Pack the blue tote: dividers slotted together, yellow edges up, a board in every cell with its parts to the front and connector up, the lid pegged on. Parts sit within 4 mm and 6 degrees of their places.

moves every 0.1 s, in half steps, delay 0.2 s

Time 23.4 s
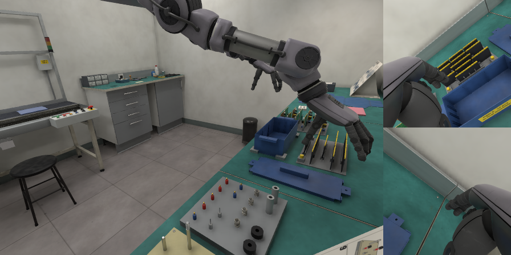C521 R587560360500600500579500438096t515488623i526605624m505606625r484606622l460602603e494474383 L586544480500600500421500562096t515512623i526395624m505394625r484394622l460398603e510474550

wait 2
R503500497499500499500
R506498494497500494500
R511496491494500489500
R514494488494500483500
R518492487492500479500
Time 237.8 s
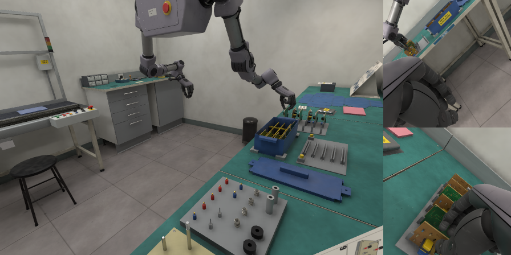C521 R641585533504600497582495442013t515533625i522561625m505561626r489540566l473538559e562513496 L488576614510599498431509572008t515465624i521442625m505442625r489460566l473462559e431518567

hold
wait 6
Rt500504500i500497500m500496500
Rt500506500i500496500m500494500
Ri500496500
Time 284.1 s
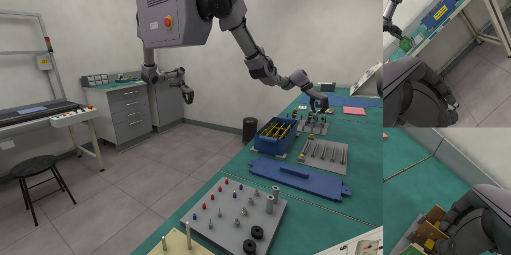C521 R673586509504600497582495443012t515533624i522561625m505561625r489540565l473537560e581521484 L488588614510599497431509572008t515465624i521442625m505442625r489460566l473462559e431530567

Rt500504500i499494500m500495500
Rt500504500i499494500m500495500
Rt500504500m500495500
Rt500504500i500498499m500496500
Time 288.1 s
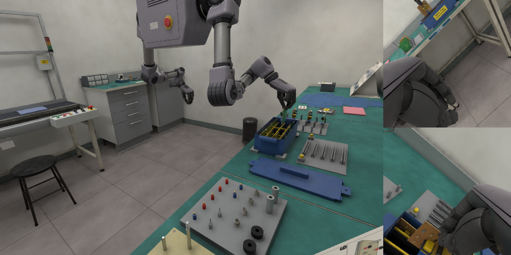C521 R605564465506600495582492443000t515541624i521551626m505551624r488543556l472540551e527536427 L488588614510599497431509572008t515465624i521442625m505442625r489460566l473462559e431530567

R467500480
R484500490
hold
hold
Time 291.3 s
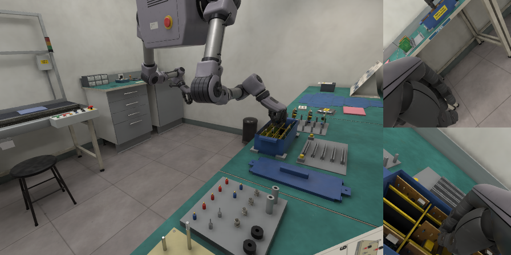C521 R595583459505600497582495443000t515541624i521552626m505551625r488543556l472540551e511530419 L488588614510599498431509572008t515465624i521442625m505442625r489460566l473462559e431530567

R500510500503500503500
R499506501
R500504500i498478489
hold
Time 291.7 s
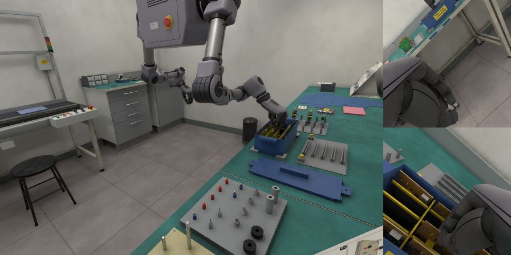C521 R595586459502600499583498444000t515541624i521552626m505551625r488543556l472540551e512530418 L488588614510599498431509572008t515465624i521442625m505442625r489460566l473462559e431530567

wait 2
Rt503518492i499488495m500493496
Rt499500500i500499500m500499500
Rt500499500i500501500m500501500
hold
Rt500500499i500503500m500501499
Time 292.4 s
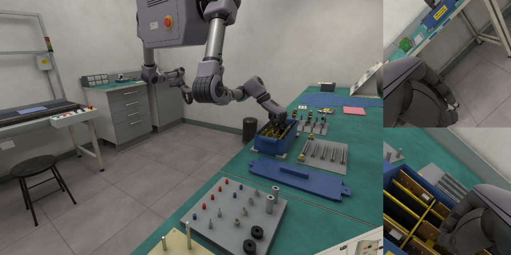C521 R595586459502600499583498444000t515540624i521552626m505552625r488543556l472540551e513530418 L488588614510599497431509572008t515465624i521442625m505442625r489460566l473462559e431530567

Ri500502500m500501500
Rt500498499i500504499m500504500
Ri501506499
Ri501508499
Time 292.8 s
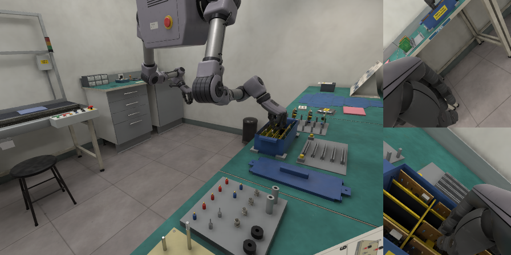C521 R595586459502600499583498444000t515538624i521552626m505553624r488543556l472540551e513530418 L488588614510599497431509572008t515465624i521442625m505442625r489460566l473462559e431530567

Ri500505500r500499502l500499501
Rt500500501r500499505l500499504
Ri500499500m500501501r500499505
Rr500499505l500499505
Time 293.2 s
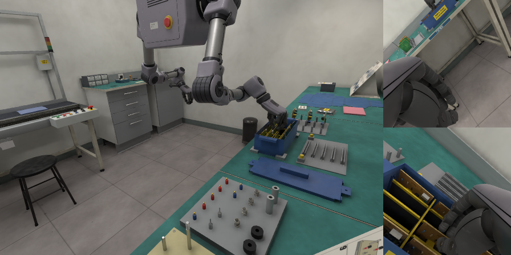C521 R595586459502600499583498444007t515536623i522559625m505556625r488542556l472540551e513530418 L488588614510599498431509572008t515465624i521442625m505442625r489460566l473462559e431530567

Ri500499500r500499505l500499504
Rr500499505l500499504
R500498500
R500496500
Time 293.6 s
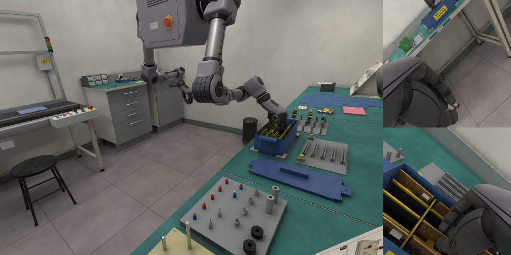C521 R595586459502600499583498444007t515536624i521558625m505557625r489541562l473538557e513530418 L488588614510599498431509572008t515465624i521442625m505442625r489460566l473462559e431530567

R500494500l500500501
R497492500
R497488500
R499486499
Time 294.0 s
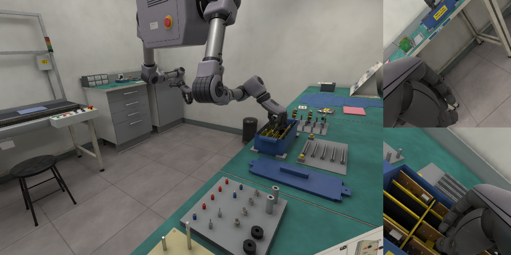C521 R595585459502600499583498444007t515536624i521558625m505557626r489540566l473538559e513530418 L488588614510599498431509572008t515465624i521442625m505442625r489460566l473462559e431530567

R501480499
R501468499
R516466507
R539474518
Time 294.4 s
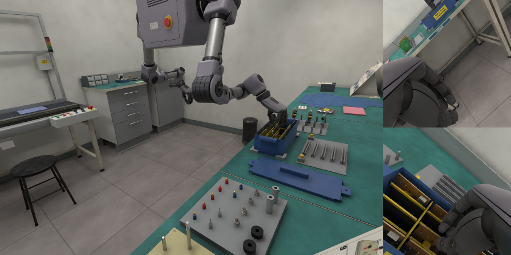C521 R594582459502600499583498444007t515536624i521558625m505557626r489540566l473538560e513530418 L488588614510599497431509572008t515465624i521442625m505442625r489460566l473462559e431530567

R563486533m500501500
R577494541
R583498543499500499500t500499500i500501500
R586500543
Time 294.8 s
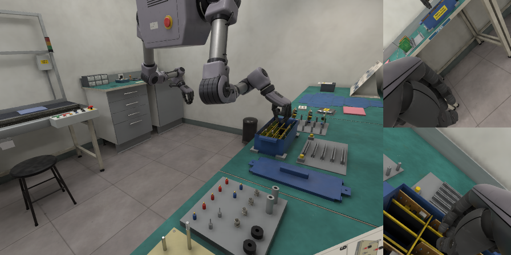C521 R601577462502600499583498444007t515536624i521558625m505557626r489540566l473538560e521532419 L488588614510599497431509572008t515465624i521442625m505442625r489460566l473462559e431530567

R587500545m500501500
R587498545
R586500543t500499500
R587500545499500499500
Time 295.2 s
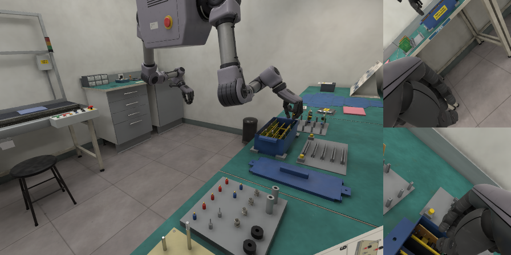C521 R619577471502600499583497444008t515535624i521559625m505558626r489540566l473538560e538537429 L488588614510599498431509572008t515465624i521442625m505442625r489460566l473462559e431530567

R584500545i500501500
R586498546
R586496543i500501500m500501500
R586496543500502497500t501499500
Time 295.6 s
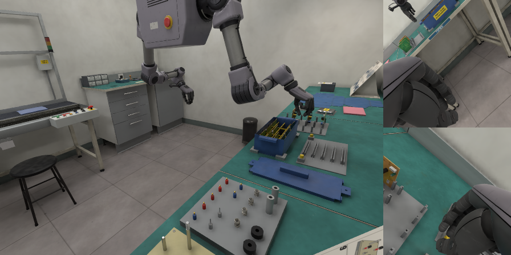C521 R637577480502600498582497444010t514534624i521559625m505559626r489540566l473538560e553537441 L488588614510599498431509572008t515465624i521442625m505442625r489460566l473462559e431530567

R586496543i500501500
R583498546
R584498545t500499500m500501500
R583498546499500499500
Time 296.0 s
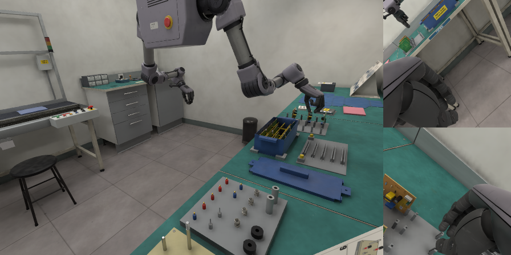C521 R654577489503600498582497443011t515534624i522560625m505560626r489540566l473538560e566534456 L488588614510599498431509572008t515465624i521442625m505442625r489460566l473462559e431530567

R582498545i500501500
R580500544500500497500
R564510534500500497500
R536522518
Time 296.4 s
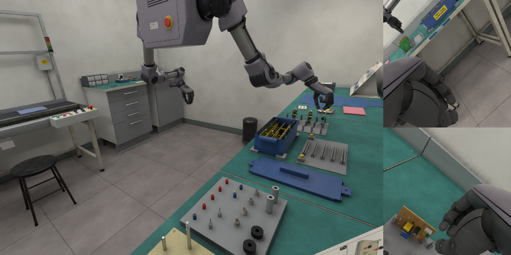C521 R672576499503600497582496443013t515533624i522561625m505561626r489540566l473538560e579526472 L488588614510599498431509572008t515465624i521442625m505442625r489460566l473462559e431530567

R507528504
R499526499
R500516500
hold
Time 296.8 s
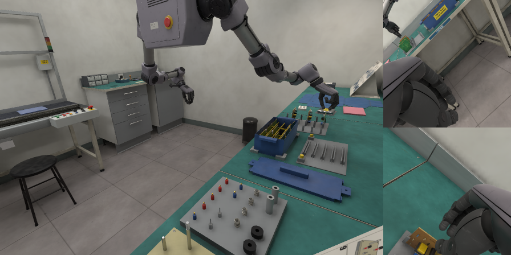C521 R680579503503600497582496443013t515533624i522561625m505561626r489540566l473538560e586517482 L489588614510599498431509572008t515465624i521442625m505442625r489460566l473462559e431530567

hold
hold
R500504500
R501510501
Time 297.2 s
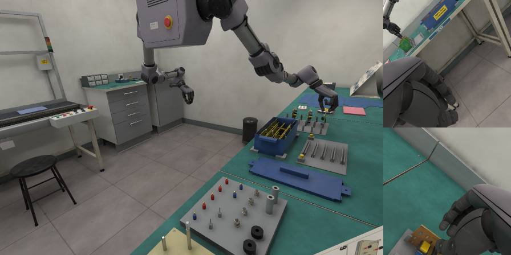C521 R680581503504600497582495443013t515533624i522561625m505561626r489540566l473538560e586517482 L488588614510599498431509572008t515465624i521442625m505442625r489460566l473462559e431530567

R501516501
R500518500
R500514500
R501510499
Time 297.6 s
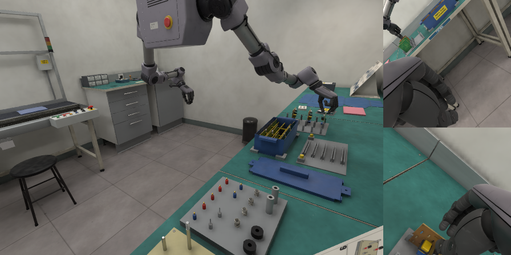C521 R680583503504600497582495443013t515533624i522561625m505561626r489540566l473538560e587516483 L488588614510599498431509572008t515465624i521442625m505442625r489460566l473462559e431530567

hold
R500502500
R500500500
hold
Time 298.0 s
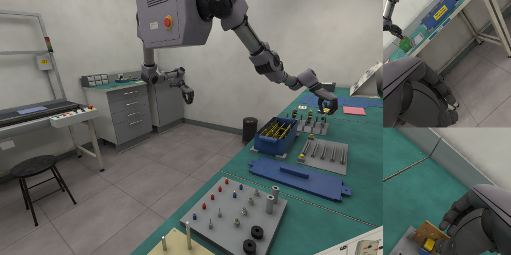C521 R681586503504600497582495443013t515533624i522561625m505561626r489540566l473538560e587515484 L488588614510599498431509572008t515465624i521442625m505442625r489460566l473462559e431530567

hold
Rt500502500i500498500m500498500
Rt500505500i500495500m500494500
hold
Rt500505500i499494500m500494500
Rt500504500i499494500m500494500
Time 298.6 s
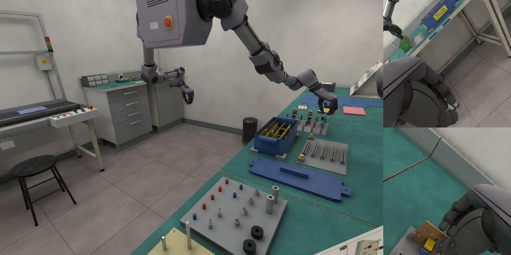C521 R681586503504600497582495443010t515534624i522560625m505559626r489540566l473538560e587515484 L488588614510599498431509572008t515465624i521442625m505442625r489460566l473462559e431530567

Rt500504500i499494500
Rt500505500m500499499
Rt501513495i499493497m500493496r500500499l500500499
Rt503526487i499487493m500487492r500500497l500500497
